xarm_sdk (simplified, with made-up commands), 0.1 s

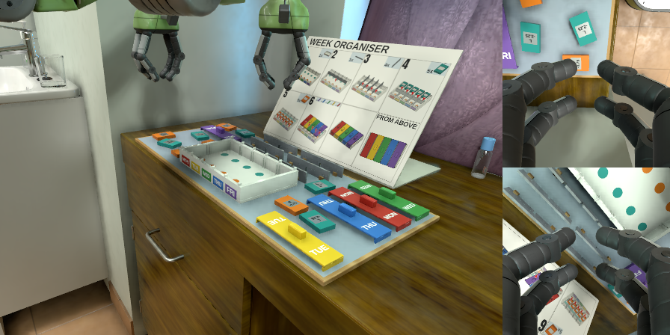R 562 -3 193, 1 0 -100, -77 64 -1, 16, tips 18 -16 146, 18 16 147, -18 16 147, -18 -16 147. L 422 255 178, 0 0 -100, -100 0 0, 16, tips 18 16 146, 18 -16 147, -18 -16 146, -18 16 147. Base. Camera 81 -541 309, 57 73 -39, 80 -60 4
right.set_servo_cartesian([562.0, -3.4, 193.5, -179.7, 0.3, -129.9])
right.set_gripper_position(110)
right.move_thumb(18.4, -16.1, 146.4)
right.move_index(18.4, 16.2, 146.7)
right.move_middle(-18.4, 16.2, 146.7)
right.move_ring(-18.4, -16.2, 146.7)
left.set_servo_cartesian([422.1, 255.2, 177.8, -179.9, 0.1, -90.1])
left.set_gripper_position(110)
left.move_thumb(18.4, 16.5, 146.3)
left.move_index(18.4, -15.9, 146.5)
left.move_middle(-18.4, -16.0, 146.5)
left.move_ring(-18.4, 15.8, 146.5)
base.move(0.0, 0.0, 0.0)

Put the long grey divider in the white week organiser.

right.set_servo_cartesian([539.1, 6.0, 148.8, -180.1, -0.1, -104.9])
right.set_gripper_position(108)
right.move_thumb(18.4, -16.2, 146.2)
right.move_index(18.4, 15.9, 146.8)
right.move_middle(-18.4, 15.9, 146.8)
right.move_ring(-18.4, -15.9, 146.8)
left.set_servo_cartesian([422.8, 255.0, 177.5, -180.0, 0.1, -90.1])
left.set_gripper_position(112)
left.move_thumb(18.4, 16.6, 146.3)
left.move_index(18.4, -16.0, 146.5)
left.move_middle(-18.4, -16.1, 146.4)
left.move_ring(-18.4, 16.0, 146.5)
base.move(0.0, 0.1, 0.0)
